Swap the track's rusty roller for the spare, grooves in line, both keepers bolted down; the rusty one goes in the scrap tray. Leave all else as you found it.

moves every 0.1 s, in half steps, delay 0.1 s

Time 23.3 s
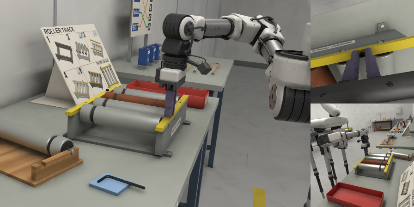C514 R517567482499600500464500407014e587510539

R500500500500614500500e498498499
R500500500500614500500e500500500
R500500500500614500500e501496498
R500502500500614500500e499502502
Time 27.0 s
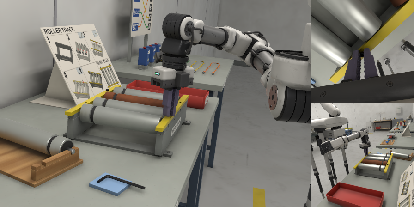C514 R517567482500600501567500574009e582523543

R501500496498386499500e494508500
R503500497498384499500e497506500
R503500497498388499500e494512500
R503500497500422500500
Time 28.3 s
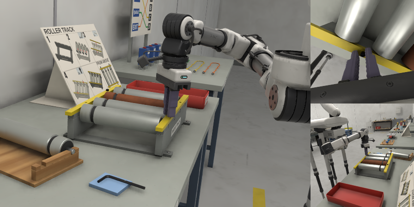C514 R517566482500600500457500590014e581526543

R500500500500582500500e515458492
R500500500500606500500
R500500500500612500500
R500500500500614500500e523438483
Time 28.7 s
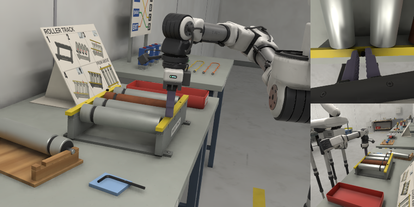C514 R517567482500600500515500599014e583519542

R499500502500614500500e515462489
R500500500499614502500e508484494
R500500500499614502500e502504501
R500500500500612500500e503500503
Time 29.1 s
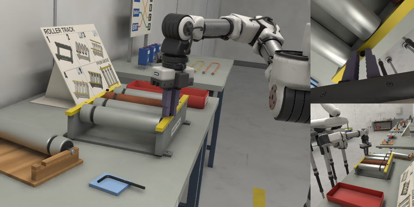C514 R517567482500600500584500554014e586510539

R500500500500612500500e500500500
R500500500502614501500e499504502
R500500500502614501500e504496501
R500500500499614502500e502502501
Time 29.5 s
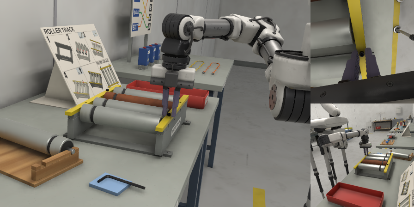C514 R517567482500600501597500474014e586511540

R500500500499614502500e502502501
R500500500500612500500e500500500
R500500500500612500500e497504500
R500500500500614500500e501496498
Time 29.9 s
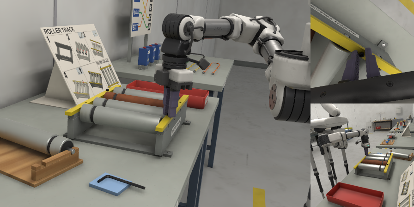C514 R517567482500600500546500411014e586510540

R500500500500614500500e500500500
R500500500500614500500e502500501
R500500500500612500500e500500500
R500500500502614501500e500502503
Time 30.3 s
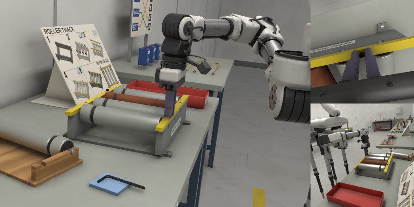C514 R517567482500600500464500407014e586511540

R500500500502614501500e500498500
R500500500500612500500e499502502
R500500500499612502500e500502500
R500500500499614502500e501500498
